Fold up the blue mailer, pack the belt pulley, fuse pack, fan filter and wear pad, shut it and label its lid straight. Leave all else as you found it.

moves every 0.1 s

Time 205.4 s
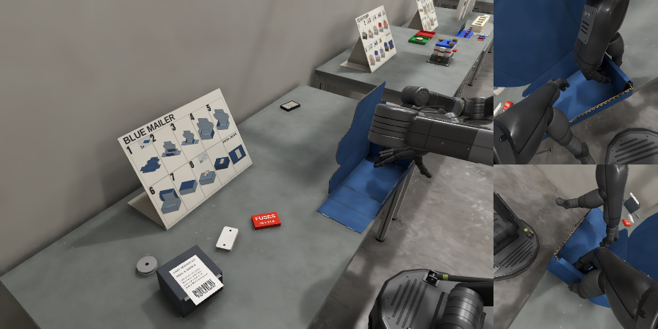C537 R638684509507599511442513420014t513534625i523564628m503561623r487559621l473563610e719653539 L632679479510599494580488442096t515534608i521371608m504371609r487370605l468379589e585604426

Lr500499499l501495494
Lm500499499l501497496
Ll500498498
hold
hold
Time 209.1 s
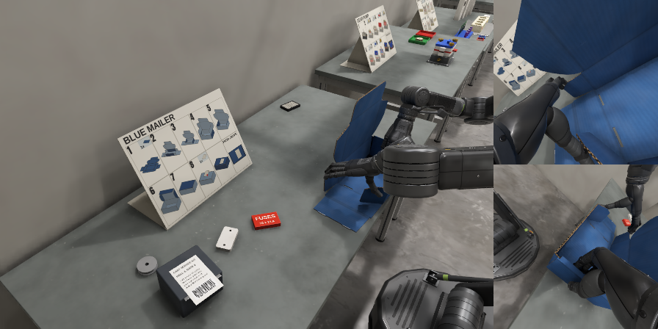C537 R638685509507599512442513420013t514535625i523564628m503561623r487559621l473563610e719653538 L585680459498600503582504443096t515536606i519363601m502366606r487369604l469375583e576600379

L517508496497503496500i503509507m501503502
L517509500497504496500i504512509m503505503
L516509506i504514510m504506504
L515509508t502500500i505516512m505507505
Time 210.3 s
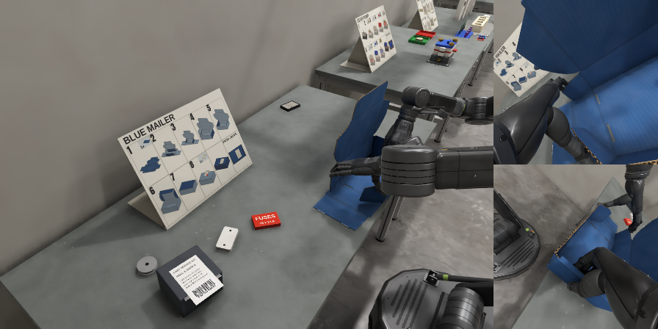C537 R639685509508599512442514420012t515533626i523562627m503558622r487558620l473563610e719653538 L589679461495600506582507443096t515536606i520367604m501371608r487370604l469375583e576602381

Li509524514m510506504
Lm510506503
Lt501501500i508524514m510505503
L509512501494506493500i508524514m510505503
L508511500494507494500i507525514m510504503
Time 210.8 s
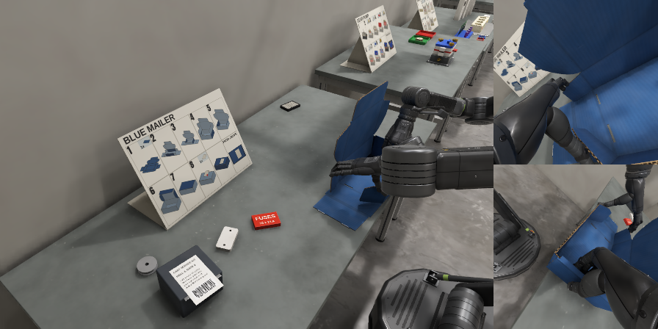C537 R639685509508599512442514420012t515533626i523562627m503558622r487558620l473563610e719653538 L589679461495600506582508443096t515537606i521369607m505372609r488369604l469375583e576602381

L505508499495507495500t499500500m509503502
L502506497495508496500t501500500
L499502498496508497500t501499500i503513506
L496498499498507499500i496488494m507506503
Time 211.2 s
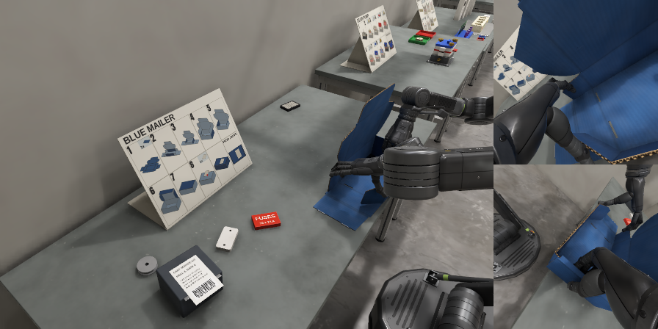C537 R639685509508599512442514420011t515534626i523562628m504559622r487558620l473563610e719653538 L588679460495600505578507438096t515537606i528391619m507370609r488369604l469375583e576601378

L495496500499506500500t499499500i495483491
L494496500500506501500t500499500i494485492
L493496501500505501500i497490493m502502501
Rt497507497 L492497501i498492494m500501500
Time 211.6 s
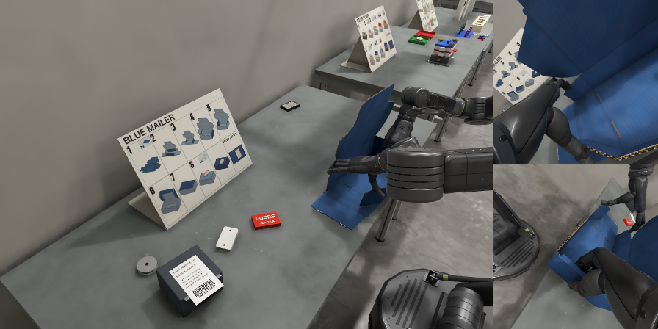C537 R639685509508599511442514420010t515536626i523563628m503559622r487558620l473563610e719653538 L586677460494600505574508433096t515536606i522376610m511372610r488369604l469375583e576600375

Rt497510496 L491498502500502501500i498491494m499501500
Rt497513494 L490500503501502500500i498496498m496498499e500496498
Rt498519492 L490500503500502500500t500500501i499499500m495497499
Rt499525490 L492499503500501500500t499500501m497498499
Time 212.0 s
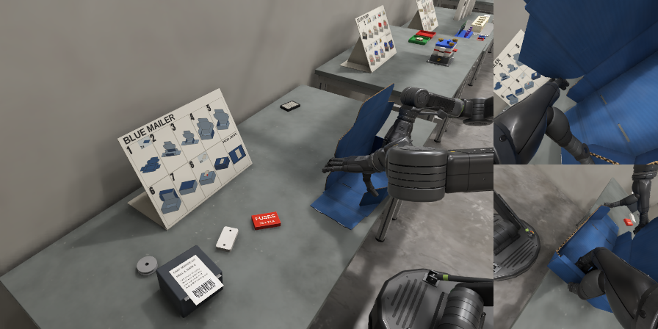C537 R638685508508599511442514420011t514533625i523561627m504557621r487558620l473563610e719654538 L582677461494600506572508432096t516536606i521370607m506370609r488369604l469375583e576598374

Rt500530488 L496499503i500501500m497499499
hold
hold
hold
Rt496505499
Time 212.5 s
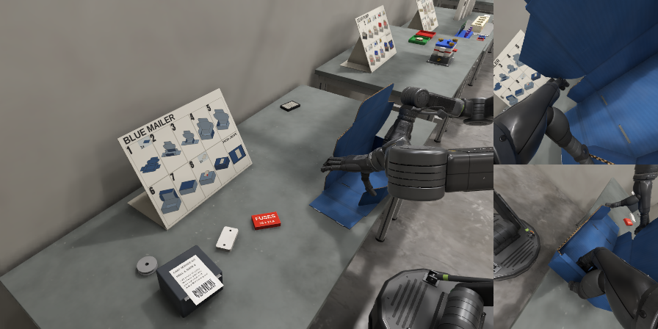C537 R639685509508599511442514420009t514536624i523562627m504558621r487558620l473563610e719654539 L581677461494600506572509432096t514536607i520371607m504370608r488369604l469375583e576598374

Rt496508499 Lt501500499i501499500
Rt497512498 L500500501
Rt498518496
Rt499524493 Lt501500500
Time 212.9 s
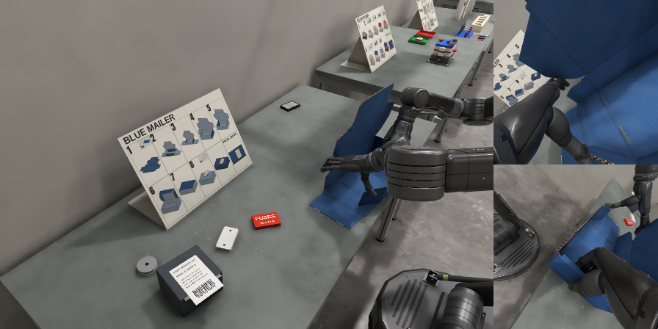C537 R638686508508599511442514420010t513534626i523561627m504557621r487558620l473563610e719654538 L581677461494600506572509432096t515537605i521370607m504370608r488369604l469375583e576598374

Rt500528490
Lt501500501
hold
L500500501
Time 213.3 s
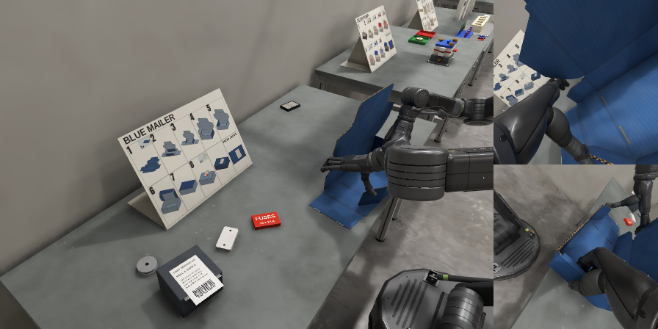C537 R639686509508599512442514420008t513536626i523561627m504557621r487558620l473563610e719654539 L581677461494600506572509432096t515537606i521370607m504370608r488369604l469375583e576598374

L499501502499500499500
L498503503498500497500
L498504504497500496500
L498504503497500496500i500500499
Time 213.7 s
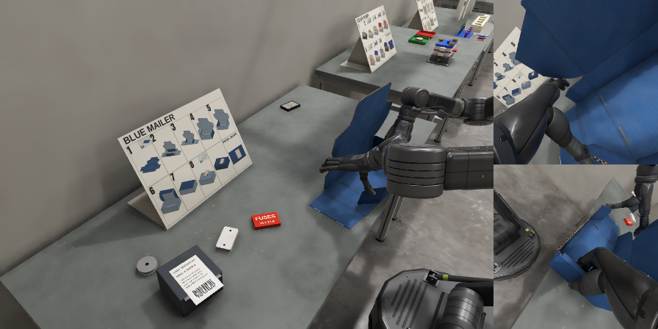C537 R639686509508599512442514420008t513537626i523561627m504557621r487558620l473563610e719654539 L581678462497600504573504431096t515537606i521370607m504370608r488369604l469375583e576597376

L499505502497500497500t501499500
L500506501497500497500
L501507500498500498500
L502507499499500499500i500500501
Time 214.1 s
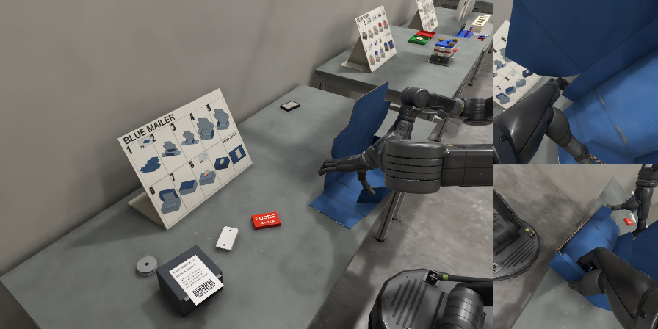C537 R639686509508599512442514420008t513537626i523561627m504557621r487558620l473563610e719654539 L581680463502600500572498431096t515537605i521370606m504370608r488369604l469375583e576597378

L504506499
L505506499500499500500t502498502
L507506498
R500500500500500500500 L500500500500500500500t505498502i500501500
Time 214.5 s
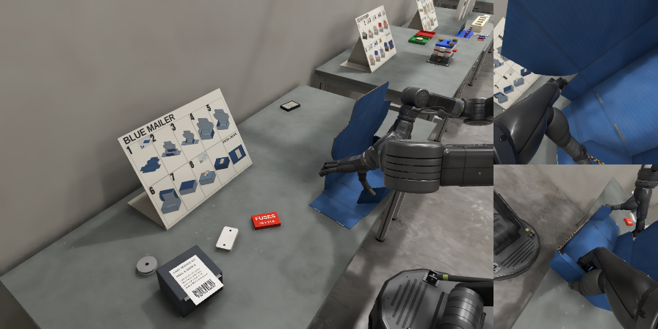C537 R639686509508599512442514420008t513537626i523561627m504557621r487558620l473563610e719654539 L582681462503600499573497431096t511536606i521369607m504370608r488369604l469375583e576597378

hold
L498500501t507499501
Lt504499501
hold
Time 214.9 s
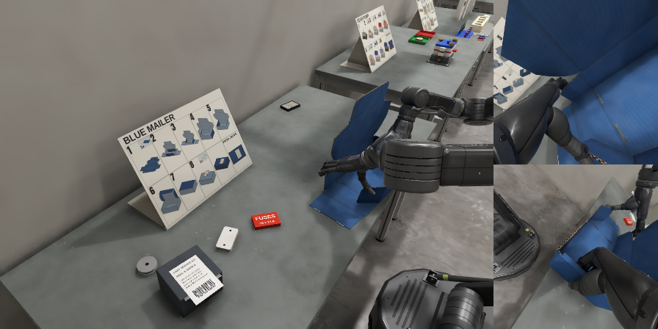C537 R639685509508599512442514420008t513537626i523562627m504558621r487558620l473563610e719654539 L581680463504600498572496431096t515536606i521371607m504370608r488369604l469375583e576597378

hold
L504496501500501500500t502498502i500501502m500501502r500501502l501501502
L507491503499502500500t500493506i500507506m500507506r500507506l502506507
L509490505499501500500t500489509i500512510m500512510r500512510l503510510
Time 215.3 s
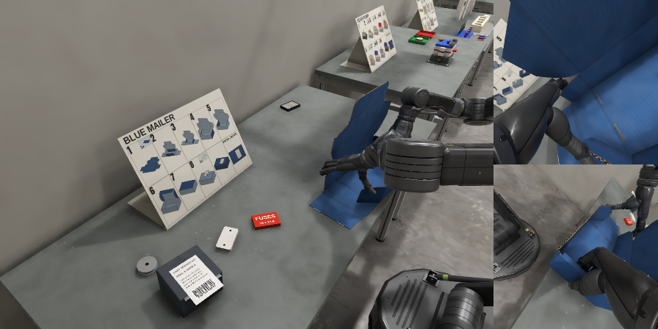C537 R639685509508599512442514420008t513537626i523562627m504558621r487558620l473563610e719654539 L582679463504600498571495430096t516534608i521372609m504371610r488371606l470377586e576596378

L508492505t499490508i500501501m500513510r500513510l502511511
Lt500492506i501497497m500512509r500512509l500505505
Lt501494504i501495495m500506504r500505504l499505504
Lt501495503m500501499r500504503
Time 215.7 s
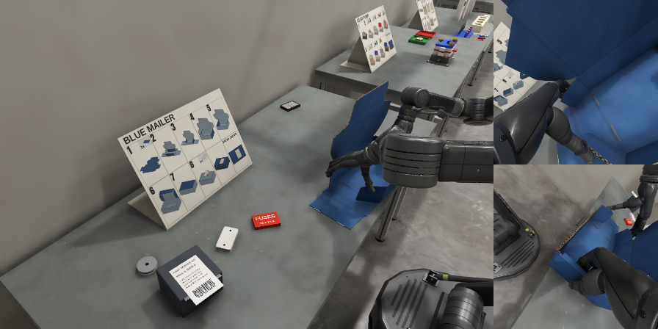C537 R639685509508599512442514420007t513537626i523562627m504558621r487558620l473563610e719654539 L584677464504600497571495430096t514523617i520375610m504384621r488385618l472388597e576595380

Lt501503499i500503503m500502500r500500499l500501501
Lt501504497i500507505m500505501
Lt501500499i500510506m500507502r500499499
Lt501495501i500505502m501505501
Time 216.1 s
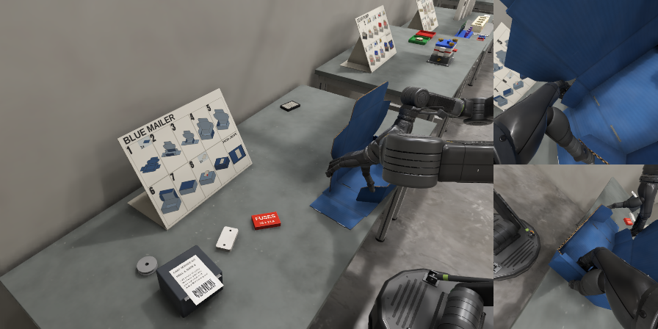C537 R639685509508599511442514420007t513538626i523562627m504558621r487558620l473563610e719654539 L584677464504600497571495430096t514525616i520380614m503386621r488386617l472389597e576595380

Lt501490504i501505503m501506503r500503502l500502502
Lt501491504m501505503r500505503l500504503
Lt501492503i500504503m500505503
Lt501494502i500505503m500506502r500504502l500504503
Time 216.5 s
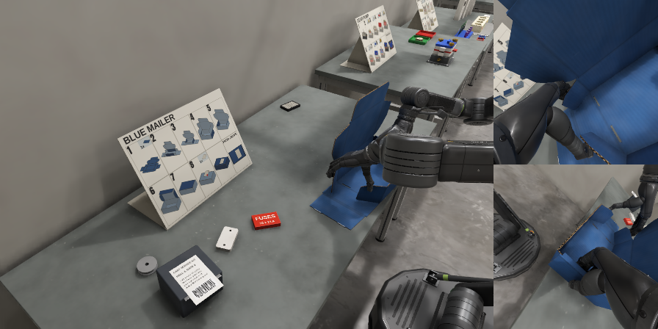C537 R639685509508599512442514420007t513538626i523562627m504558621r487558620l473563610e719654539 L584677464504600497571496430096t514517619i521383616m504391623r488389620l472392600e576595380

L501500500t500495502i500505503m500506502r500503502l500503502
Lt500495502i500505503r500503502l500503502
Lt500495502i500505503m500505502r500503501
Lt501494502i500506503m500505501r500504500l500503502
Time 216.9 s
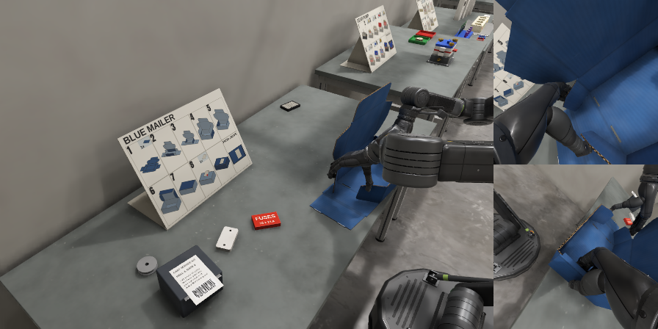C537 R639685509508599511442514420007t513538625i523562627m504558621r487558620l473563610e719654539 L584677464504600497571496430096t513512621i520387619m504395625r488393622l472395602e576595380

Lt501498501i500504503r500504500
Lt502501500i501502502
Lt501503499r500502500l500502501
Lt501504499i501503501
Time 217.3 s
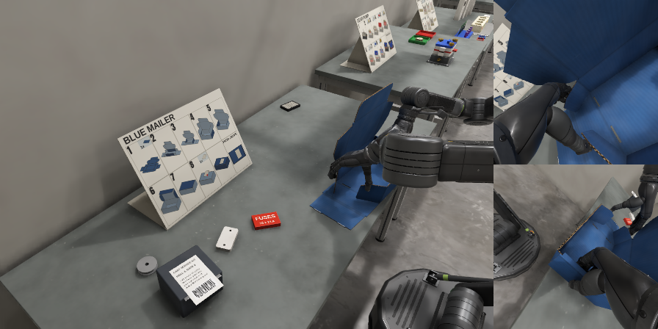C537 R639685509508599511442514420007t513538625i523562627m504558621r487558620l473563610e719654539 L584677464503600497571496430096t514511622i520387620m504398626r488397622l472398604e576595380

Rt502522489i498490497m501484490r502484491 Lt501505499i501502501m500501500
Rt503524487i498489496
Rr502484491 Lt502503499i501500500
Rt501526488i499495498m496487492r502485490
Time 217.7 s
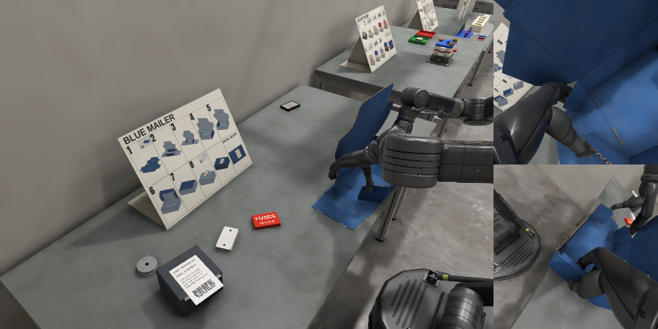C537 R639686509508599512442514420005t514535624i522556626m509555619r488549616l472563610e719654539 L584677464504600497571495430096t514517620i521388621m504399626r488398622l472399604e576595380

Rt501527488r502485489
Rm496489493 Lt501501500
Ri499496498
Li499500500
